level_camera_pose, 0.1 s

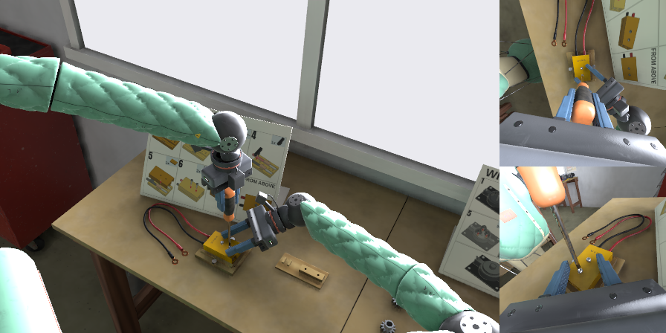R -44 945 791, -89 40 -20, -22 0 98, 50. L -43 790 787, 0 100 1, 77 0 64, 29. Base. Camera 1858, 1 65 76, 100 -1 0
R489736448411540480478500598050 L489698447500600501577500564029 B500500500

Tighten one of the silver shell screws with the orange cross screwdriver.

R489737448411541480478500598050 L489699447500600501583500556020
